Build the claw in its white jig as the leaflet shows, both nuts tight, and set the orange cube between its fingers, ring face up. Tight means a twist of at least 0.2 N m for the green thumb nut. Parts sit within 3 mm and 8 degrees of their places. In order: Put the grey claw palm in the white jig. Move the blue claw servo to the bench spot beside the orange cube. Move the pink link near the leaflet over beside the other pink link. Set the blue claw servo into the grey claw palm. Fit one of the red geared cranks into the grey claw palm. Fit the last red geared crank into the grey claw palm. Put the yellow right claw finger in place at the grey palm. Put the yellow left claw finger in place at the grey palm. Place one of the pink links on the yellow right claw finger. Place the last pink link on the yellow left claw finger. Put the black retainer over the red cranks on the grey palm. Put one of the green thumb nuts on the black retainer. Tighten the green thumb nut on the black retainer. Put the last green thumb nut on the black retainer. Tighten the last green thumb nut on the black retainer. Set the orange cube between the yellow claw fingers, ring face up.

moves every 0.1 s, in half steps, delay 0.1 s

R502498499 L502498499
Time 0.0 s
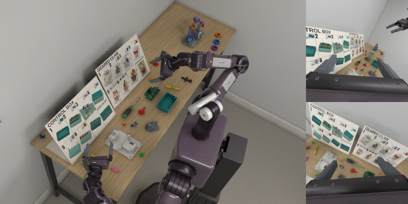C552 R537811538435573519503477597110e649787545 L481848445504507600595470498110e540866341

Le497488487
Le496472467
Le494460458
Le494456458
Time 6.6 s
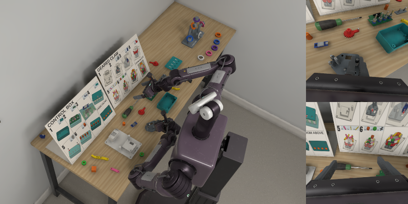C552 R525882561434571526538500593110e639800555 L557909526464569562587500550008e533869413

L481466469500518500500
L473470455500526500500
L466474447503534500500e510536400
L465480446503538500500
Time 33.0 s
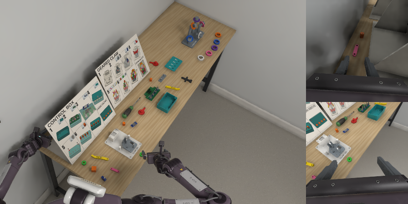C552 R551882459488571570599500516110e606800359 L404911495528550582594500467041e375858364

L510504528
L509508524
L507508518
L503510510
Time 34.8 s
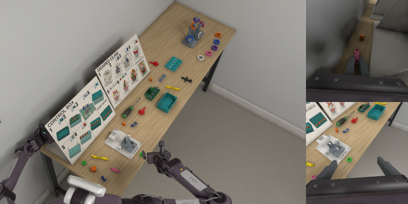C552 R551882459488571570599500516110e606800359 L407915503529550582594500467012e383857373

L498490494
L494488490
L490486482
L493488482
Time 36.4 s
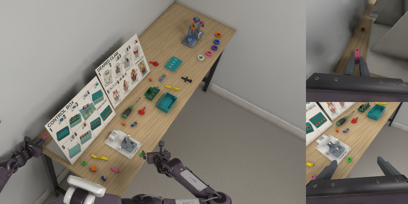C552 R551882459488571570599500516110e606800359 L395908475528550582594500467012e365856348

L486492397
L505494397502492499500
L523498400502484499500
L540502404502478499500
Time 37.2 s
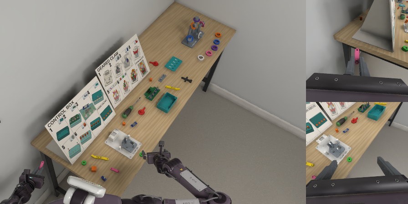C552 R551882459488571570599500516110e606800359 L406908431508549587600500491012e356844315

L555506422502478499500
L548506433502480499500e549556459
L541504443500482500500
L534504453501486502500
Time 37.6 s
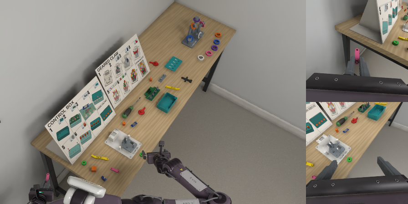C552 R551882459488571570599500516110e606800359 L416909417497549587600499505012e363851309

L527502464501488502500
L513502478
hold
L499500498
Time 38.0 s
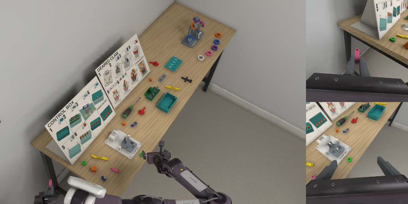C552 R551882459488571570599500516110e606800359 L420910410490549587599500512012e371858303

hold
hold
R500488497e501490502 L500488497e501490502
R500472497e501474502 L499472498e501474502
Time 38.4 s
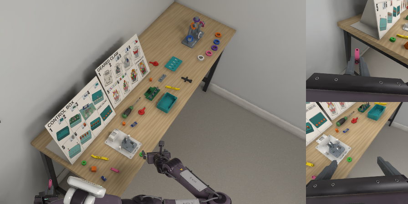C552 R551881459488571570599500516110e606800359 L420909411490549587599500511012e371857303

R499458498e500462500 L499458498e498462501
R497450497e500460500 L499452498e498458501
R497450497e500458500 L499452498e498458501
R499454498e500458500 L499456498e500460500
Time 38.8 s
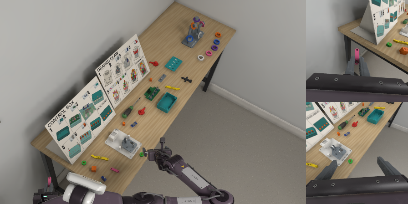C552 R551872459488571570599500516110e606793359 L420900411490549587599500511012e371851303

R500466497e500464503 L500466497e503464500
R500480497e500474506 L500482497e504472502
L499494498
hold
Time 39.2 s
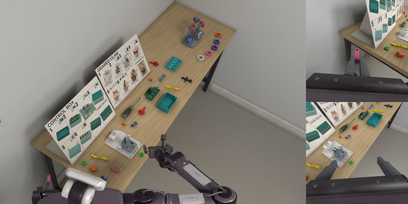C552 R551866459488571570599500516110e606785359 L420894411490549587599500511012e371843303

R499498498
hold
hold
B500497503
B499490511
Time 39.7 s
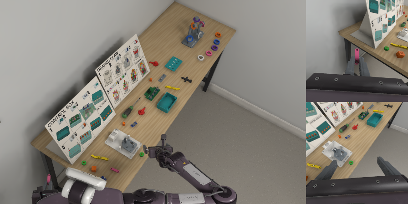C552 R551866459488571570599500516110e606785359 L420894411490549587599500511012e371843303

B497481522
B496472531
B495464540
B495457548
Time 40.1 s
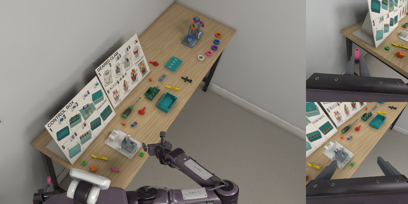C552 R550866465483571569597500524110e614785372 L423894407484549586598499519012e385843294

B495451555
B495447560
B494443564
B494441567
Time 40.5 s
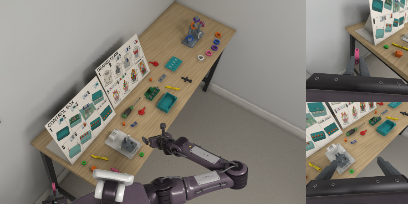C552 R548866476473571565593500538110e624785391 L431894400471549583594500533012e407843284

B495439568
B495440567
B494442565
B494445562
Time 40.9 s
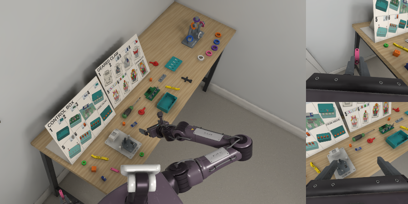C552 R542866491460571558583500556110e633785423 L443894392455548575585500552012e443843274

B495450557
B496455551
B496462543
B496470534
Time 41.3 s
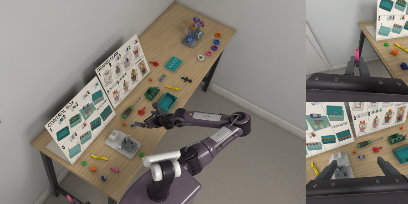C552 R534866503450571550571500570110e636785452 L454894388442549566575500566012e475842271

B497478525
B498487515
B499494506
B500495502
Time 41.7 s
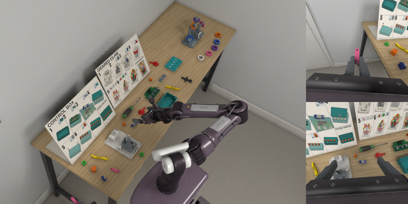C552 R529867508446571546566501576110e635785465 L460894387437549561569500572012e489842272

B501489503
B501481505
B501473508
B502466510
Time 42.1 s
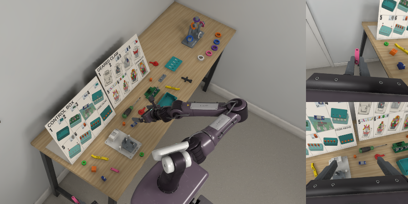C552 R529866510446571546565500576110e637785470 L461894388437549560569499573012e493842275

B503459511
B503454513
B503450515
B504446515
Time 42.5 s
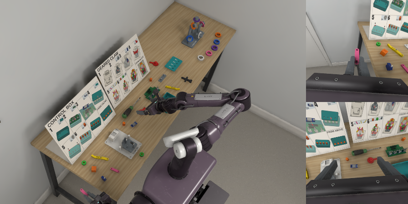C552 R535866524445571544562500578110e643785487 L470894400434549558566499575012e506843287

B504442516
B504440517
B504439518
B504439517
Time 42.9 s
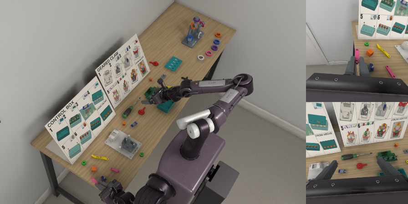C552 R541866543442571541558500581110e650785511 L483894416432549554562500578012e524843306

B504439517
B504441517
B504444516
B503448515
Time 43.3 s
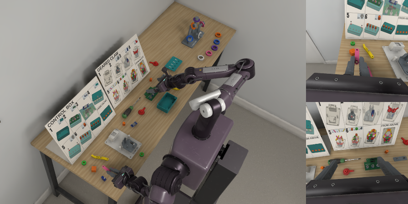C552 R546866565440571538554500584110e657785538 L495894435429549551558500582012e542843326

B503452514
B503458512
B503464510
B502470509
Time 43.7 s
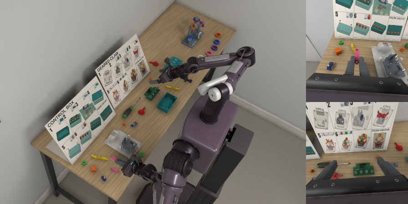C552 R550866584438571535550500587110e662785564 L505894451426549547554500584012e557842346

B501477507
B501485504
B500492502
hold
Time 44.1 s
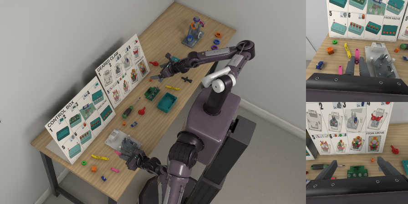C552 R551867590438571534548501588110e663785571 L508894457426549546552500585012e561842352

hold
hold
hold
hold
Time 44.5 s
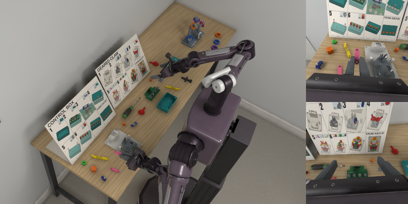C552 R550866590438571534548500588110e663785572 L508894457426549546552500585012e562842352

hold
hold
hold
L500514497
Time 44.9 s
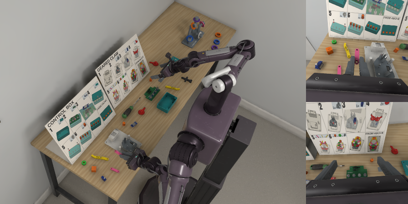C552 R551866591438571534548500588110e663785571 L508894457426549546552500585012e562843352

L499530496
L499542496
L499548496
L499550496
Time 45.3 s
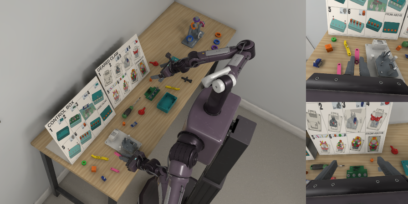C552 R551866591438571534548500588110e663785572 L508900457426548546552500585012e562844353

L499548496
L502542496
L500534497
L500524497
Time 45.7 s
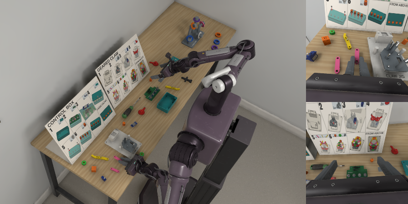C552 R551866591438571534548500588110e663785572 L507910457426548546552500585012e564847356

L502516499
L502510499
L500506497
hold
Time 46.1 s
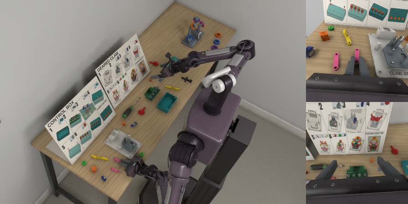C552 R551866591438571534548500588110e663785572 L507915457426549546552500585012e564848357

hold
L500502497500500500522
hold
hold
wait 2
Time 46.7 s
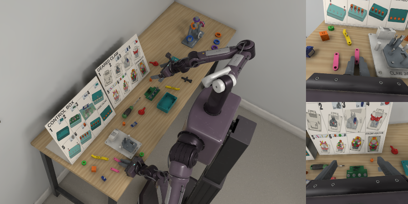C552 R551866591438571534548500588110e663785572 L508915457426548546553499585024e564849358

hold
L498492494497500497500
L496476493495500494500
L493466485491502486500
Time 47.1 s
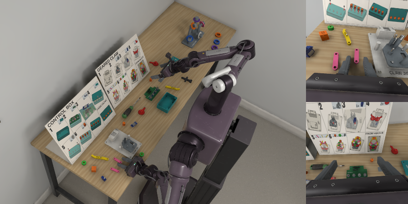C552 R551866591438571534548500588110e663785572 L507914456426550546553500585034e563847356

L484464472485504476500
L479468465480504470500
L477476467479504468500
L480484470480504470500e435430476
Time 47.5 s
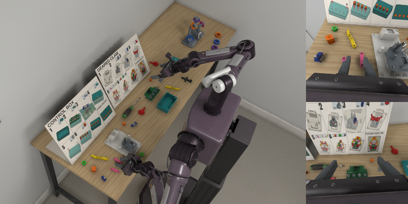C552 R551866590438571534548500588110e663785571 L504907452436565541554500584034e555838350

L483488470481504471500e444442487
L484490472482504476500e456460498
L487492472482504476500e458480509
L486494470483504473500e459500519
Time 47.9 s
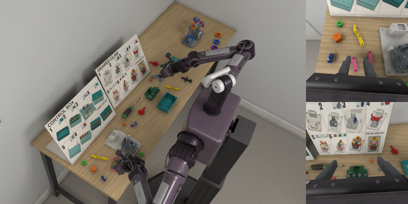C552 R550866590438571534548500588110e663785571 L500904446452582532557502582034e544825347

L483494470483502473500e459512529
L480494467480502470500e457524539
L479496463478504464500e453532550
L478496461478504464500e449524551
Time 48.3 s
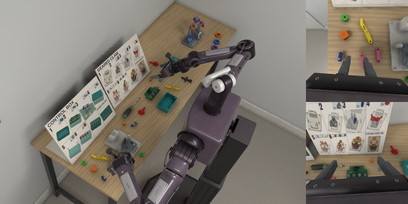C552 R551866590438571534548500588110e663785571 L494903438472594518560502580034e532827354

L480498464479504468500e446506545
L483502467481504471500e444484539
L484510472486502478500e452474530
L487518475490502485500e467480523
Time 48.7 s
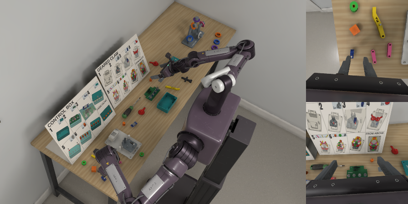C552 R551866590438571534548500588110e664785571 L490902431492600505562501578034e524826361

L494514484495502491500
L499504496497500497500
L502500499
L502500499500500500500
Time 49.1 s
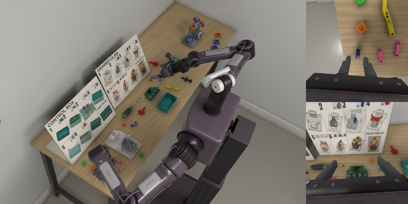C552 R551866590438571534548500588110e664785571 L488905428500600500563500578034e520824364

hold
L502500499
L503510500
L504520502e491494508
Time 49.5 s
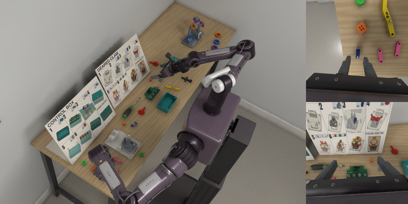C552 R551866590438571534548500588110e664785571 L488905428500600500563500578034e520824364

L503526500499500498500e489494509
L499524498e494498505
L502520499e497500503
L500514500e495498504
